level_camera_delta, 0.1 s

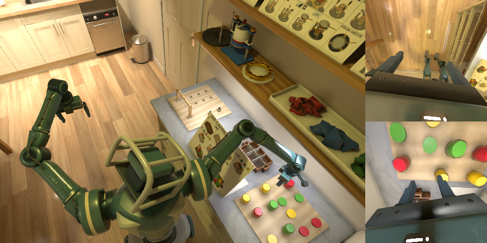R 560 1136 480, 0 100 0, -73 0 -68, 54. L -525 857 691, 0 100 0, 95 0 31, 110. Base. Camera 1274, 1 79 62, 100 -1 0

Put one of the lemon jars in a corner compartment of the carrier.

R475508497500477500504 L500500500 B500500500
